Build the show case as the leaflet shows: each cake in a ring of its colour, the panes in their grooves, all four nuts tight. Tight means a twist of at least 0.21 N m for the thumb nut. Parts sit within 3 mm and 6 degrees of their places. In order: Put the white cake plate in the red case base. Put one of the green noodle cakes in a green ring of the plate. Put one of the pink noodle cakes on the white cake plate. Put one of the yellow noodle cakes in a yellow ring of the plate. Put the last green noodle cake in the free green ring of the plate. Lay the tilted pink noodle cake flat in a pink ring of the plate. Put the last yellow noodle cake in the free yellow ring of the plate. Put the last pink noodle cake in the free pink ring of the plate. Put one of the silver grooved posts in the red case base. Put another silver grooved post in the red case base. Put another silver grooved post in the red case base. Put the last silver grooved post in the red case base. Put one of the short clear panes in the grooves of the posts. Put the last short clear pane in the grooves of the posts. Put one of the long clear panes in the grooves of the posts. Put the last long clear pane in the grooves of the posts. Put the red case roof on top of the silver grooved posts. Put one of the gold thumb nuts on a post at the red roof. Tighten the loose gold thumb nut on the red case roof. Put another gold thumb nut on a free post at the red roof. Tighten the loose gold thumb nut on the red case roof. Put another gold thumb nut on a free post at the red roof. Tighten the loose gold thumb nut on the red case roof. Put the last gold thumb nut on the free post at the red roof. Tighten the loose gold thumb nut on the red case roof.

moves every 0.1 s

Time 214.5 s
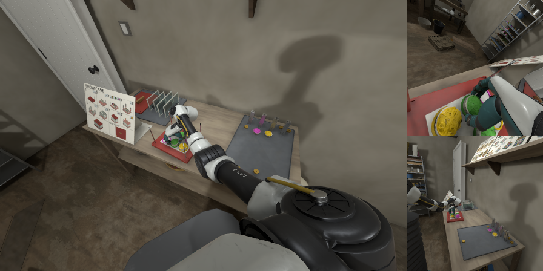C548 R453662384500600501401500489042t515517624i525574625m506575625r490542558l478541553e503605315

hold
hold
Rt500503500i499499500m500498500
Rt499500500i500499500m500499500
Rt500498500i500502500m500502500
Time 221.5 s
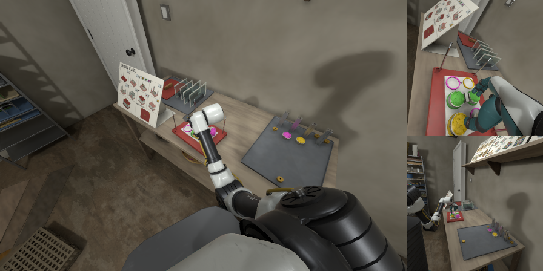C549 R496635384495600508483491598056t515511625i524582625m507583626r490540566l478540559e522629290

R511498500500518502500
R511499500500518502500
R511499500500518502500
R511499500500518502500
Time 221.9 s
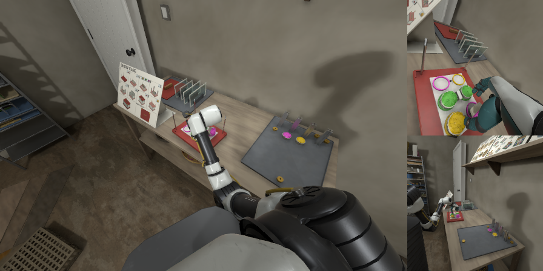C549 R500635385493599510507491599056t515511625i524582625m507583626r490540566l478540559e520629289

R512498501500519502500
R513498501500519503500
R513498502500518503500
R514499502499518503500
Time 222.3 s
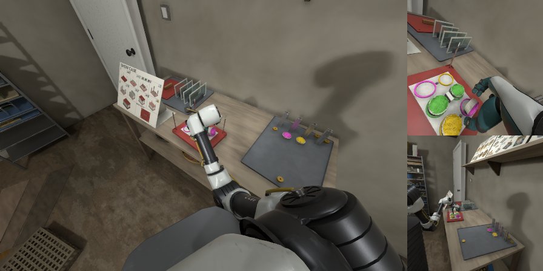C549 R506635386492599512536492593056t515511625i524582625m507583626r490540566l478540559e520629290

R514500501499518503500
R513502500499518504500
R511504500499517503500
R507505500499513502500
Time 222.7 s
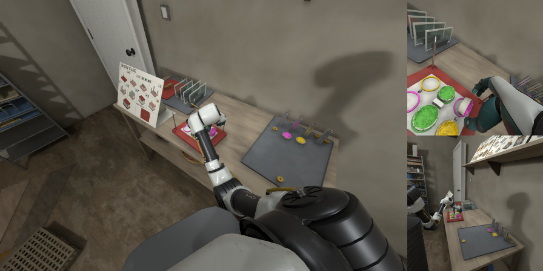C549 R511637387490599512559496581056t515511625i524582625m507583626r490540566l478540559e521628292

R503506500499509501500
R501503499499505501500
hold
hold
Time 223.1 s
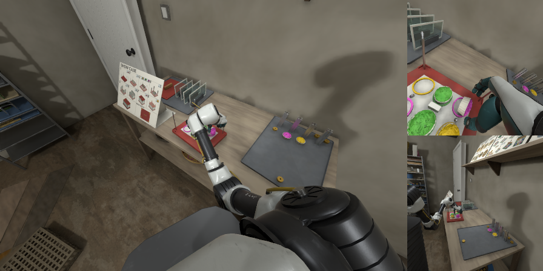C549 R512639387489599512566498575056t515511625i524582625m507583626r490540566l478540559e521628293

hold
R498504499501502500500
R498510500502504501500
R498513500502503501500
R498512501502502501500t500501500i500499500m500499500
